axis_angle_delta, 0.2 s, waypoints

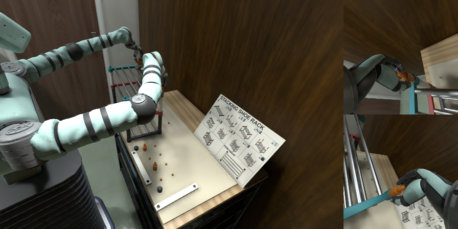R 629 -36 331, 3 6 -100, 94 34 5, 32, tips 12 16 104, 20 62 106, 5 61 105. L 717 347 335, 4 1 -100, -94 -34 -4, 31, tips 13 -17 104, 21 -62 105, 5 -60 105. Base. Camera 130 -703 783, 53 60 -60, 78 -62 7

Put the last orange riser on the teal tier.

right position: 0.0 -0.1 1.1; gripper: 4.1; thumb: 0.0 -0.3 0.0; index: 0.0 0.4 -0.1; middle: 0.0 0.5 0.0
left position: -0.2 -0.7 2.4; rotation: -0.07 0.14 -0.99 0.5; gripper: 4.0; thumb: 0.0 0.5 0.0; index: 0.0 -0.4 0.0; middle: 0.0 -0.6 0.0
base: 0.0 0.0 0.0
